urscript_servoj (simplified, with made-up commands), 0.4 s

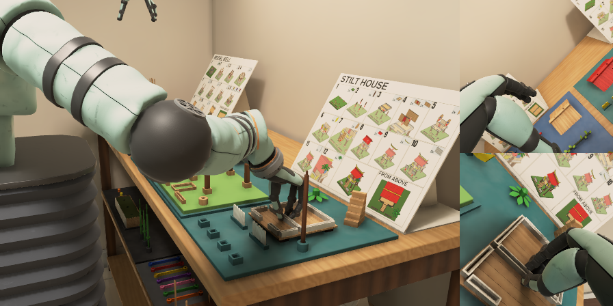R joints 39 55 -55 104 48 -72 83, 500 -233 34, 0 1 -100, 100 -1 0, 3, tips 12 30 104, 18 45 106, 4 46 105. L joints -12 98 47 115 125 -99 58, 375 416 410, -1 0 -100, -100 0 1, 81, tips 13 10 103, 18 -89 104, 3 -90 105. Torso joints 303. Base. Camera 77 -902 388, 40 87 -28, 91 -41 0
right: servoj([0.6885, 0.9582, -0.9531, 1.8148, 0.8294, -1.2512, 1.4526])
right: rq_move(246)
right: set_thumb([0.012, 0.030, 0.104])
right: set_index([0.018, 0.045, 0.106])
right: set_middle([0.004, 0.046, 0.105])
left: servoj([-0.2067, 1.7096, 0.8230, 2.0045, 2.1781, -1.7216, 1.0180])
left: rq_move(0)
left: set_thumb([0.013, 0.010, 0.103])
left: set_index([0.018, -0.089, 0.104])
left: set_middle([0.003, -0.090, 0.105])
set_torso([0.303])
set_base([0.000, 0.000, 0.0000])

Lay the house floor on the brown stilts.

right: servoj([0.6960, 0.9636, -0.9483, 1.8257, 0.8458, -1.2662, 1.4553])
right: rq_move(255)
right: set_thumb([0.014, 0.044, 0.099])
right: set_index([0.016, 0.034, 0.102])
right: set_middle([0.004, 0.043, 0.104])
